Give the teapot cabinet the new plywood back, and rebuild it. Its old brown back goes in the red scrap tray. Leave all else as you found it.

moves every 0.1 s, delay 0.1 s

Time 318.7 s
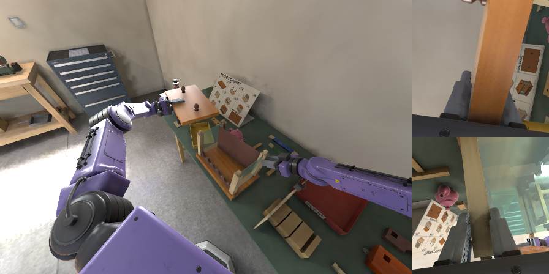C547 R571634348454559566419501442027e612549243 L469609427597497525503600500027e424571334

R501503498
R501503498501502500500
R501503499500501500500
R501504499499501499500
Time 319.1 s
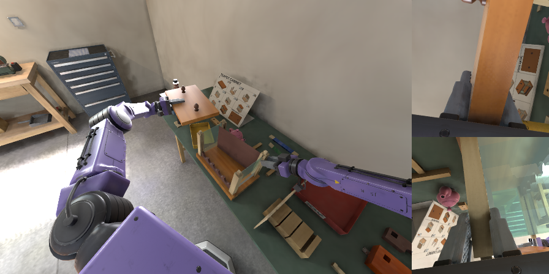C547 R571634348455559567418501443027e613549243 L470609427597497525503600500027e425571334

R500505499497500498500
R500504499496500497500
R501504498495500496500
R501504498496500496500
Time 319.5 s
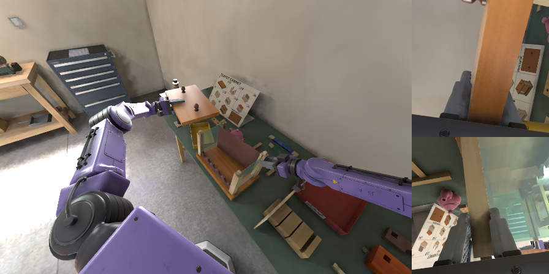C547 R571636348456561566417501444027e611548244 L469609427597497525503600500027e424571334

R501504498497500497500
R501504498498500498500
hold
hold
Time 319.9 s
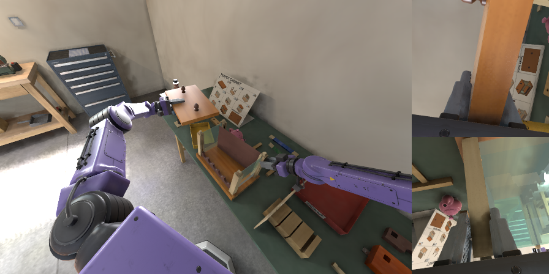C547 R572638348458565563417501444027e608546247 L470609427597497525503600500027e425571334

hold
R501500498499500499523
hold
hold
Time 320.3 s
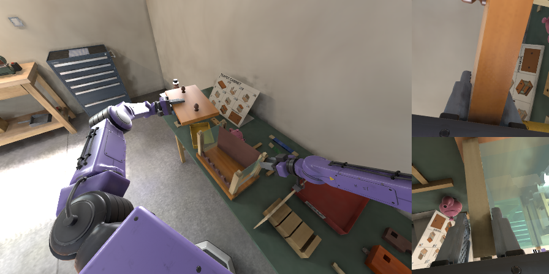C547 R572639348458566562417501444046e608546247 L470609427597497525503600500027e425571334

hold
R501493496500500500495
R505483491
R506468488499499498500
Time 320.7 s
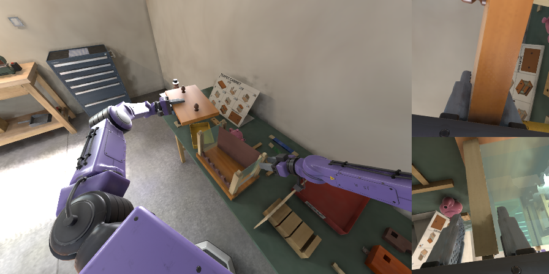C547 R572636347458566562417501444045e607543246 L470609427597497525503600500027e425571334

R503453490496498496500
R496446496494496495500
R489445505492496494500e448452503
R480457517491496493500
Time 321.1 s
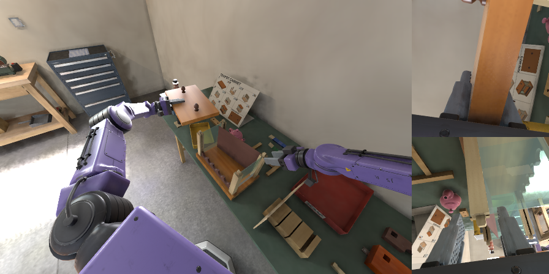C547 R572622345459571558419502441045e601531243 L469609428597497525503600500027e424571334

R472474530492496493500
R464491540492496494500
R460502546493496495500
R460508547495497496500
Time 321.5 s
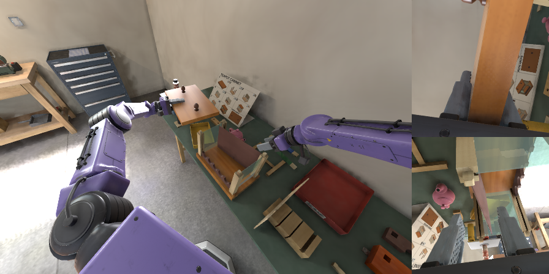C547 R560614359463580547423502437045e577526255 L470609427597497525503600500027e425570334

R463513543497498497500
R470515535498499498500
R479513524
R488509514e496520512
